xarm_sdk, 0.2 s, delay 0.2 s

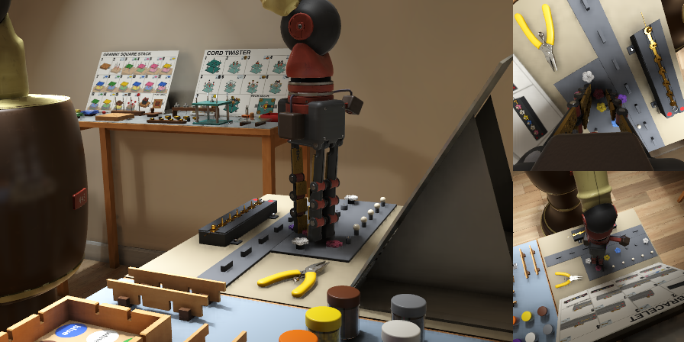R 634 -213 30, 0 0 -100, -69 73 0, 31. Camera 636 -1063 287, -9 97 -21, 100 9 -2
arm.set_servo_cartesian([633.6, -213.1, 30.4, 179.7, -0.1, -136.7])
arm.set_gripper_position(200)

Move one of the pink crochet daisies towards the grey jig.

arm.set_servo_cartesian([633.8, -212.8, 29.8, 180.1, -0.3, -136.7])
arm.set_gripper_position(4)
